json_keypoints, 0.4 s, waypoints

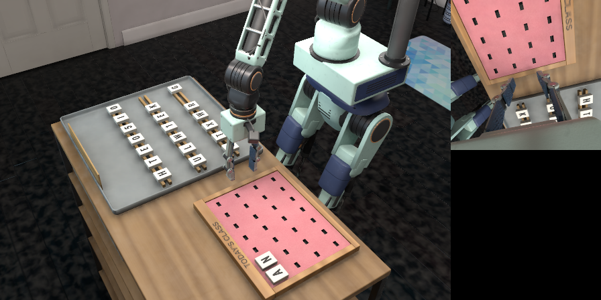R 464 163 78, 1 1 -100, 100 0 1, 58. Base. Camera 976 943 957, -38 -65 -66, -85 52 -1
{"arm": {"points": [462.6, 162.6, 198.4, 424.9, 163.3, 78.0, 502.8, 163.3, 78.8]}, "base": [0.0, 0.0, 0.000]}

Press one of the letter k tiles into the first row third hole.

{"arm": {"points": [418.2, 37.5, 190.9, 379.9, 37.5, 70.7, 457.8, 37.5, 71.1]}, "base": [-0.2, 0.0, 0.000]}
